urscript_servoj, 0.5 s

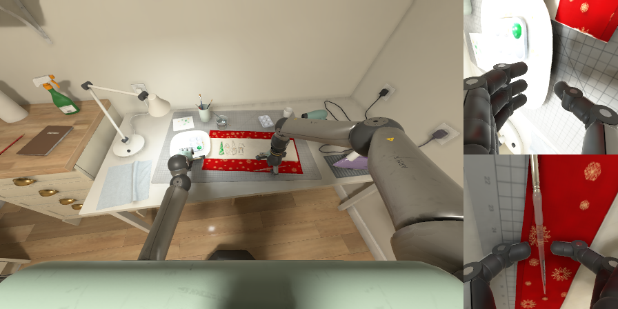R joints 80 24 -116 66 -59 2 124, 597 -215 757, 0 -1 -100, 98 19 0, 21, tips 0 -20 129, 23 103 129, 0 19 131, -23 103 129. L joints 2 2 -12 103 26 -62 -6, 619 229 822, 66 11 -74, -73 -11 -67, 32, tips 0 25 145, 23 -24 146, 0 -24 146, -23 -24 147. Torso joints 767. Base. Head 0 52. Camera 130 0 1486, 61 0 -79, 0 -100 0
servoj([1.3978, 0.4227, -2.0188, 1.1555, -1.0331, 0.0417, 2.1597]) # right
rq_move(212) # right
set_thumb([0.000, -0.020, 0.129]) # right
set_index([0.023, 0.103, 0.129]) # right
set_middle([0.000, 0.019, 0.131]) # right
set_ring([-0.023, 0.103, 0.129]) # right
servoj([0.0394, 0.0426, -0.2040, 1.7958, 0.4480, -1.0848, -0.1009]) # left
rq_move(190) # left
set_thumb([0.000, 0.025, 0.145]) # left
set_index([0.023, -0.024, 0.146]) # left
set_middle([0.000, -0.024, 0.146]) # left
set_ring([-0.023, -0.024, 0.147]) # left
set_torso([0.767])
set_base([0.000, 0.000, 0.0000])
set_head([-0.0004, 0.9069])

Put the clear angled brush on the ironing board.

servoj([1.3982, 0.4234, -2.0185, 1.1563, -1.0331, 0.0413, 2.1601]) # right
rq_move(238) # right
set_thumb([0.000, -0.014, 0.129]) # right
set_middle([0.000, 0.011, 0.131]) # right
rq_move(191) # left
set_base([0.000, 0.000, 0.0002])
set_head([-0.0023, 0.9068])
